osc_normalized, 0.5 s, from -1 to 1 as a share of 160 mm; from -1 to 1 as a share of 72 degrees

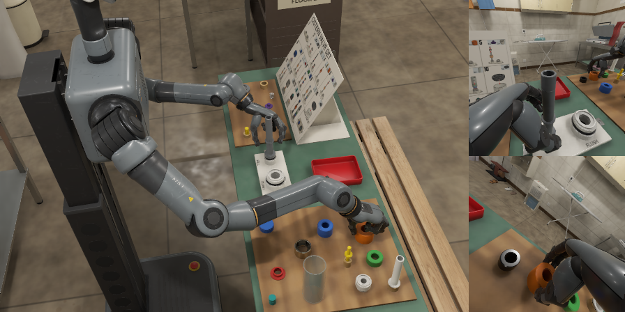R 694 -269 39, 0 0 -100, 100 -2 0, 46, tips 16 15 123, 26 77 125, 6 78 124, -14 42 56. L 480 99 99, -1 -58 -82, -100 1 0, 58, tips 17 -9 123, 27 -84 125, 6 -84 124, -13 -40 66. Base. Camera 282 -1166 1310, 4 71 -70, 99 -14 -8

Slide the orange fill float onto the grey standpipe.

[0.000, 0.000, 0.000, 0.000, 0.000, 0.000, 0.35, 0.008, 0.002, 0.002, 0.000, 0.000, 0.000, 0.000, 0.000, 0.000, -0.001, 0.008, -0.001, 0.007, -0.006, -0.287, 0.000, 0.000, 0.000, -0.21, 0.000, 0.000, 0.000, 0.000, 0.000, 0.000, 0.000, 0.000, 0.000, 0.000, 0.000, 0.000, 0.000, 0.000, 0.000]
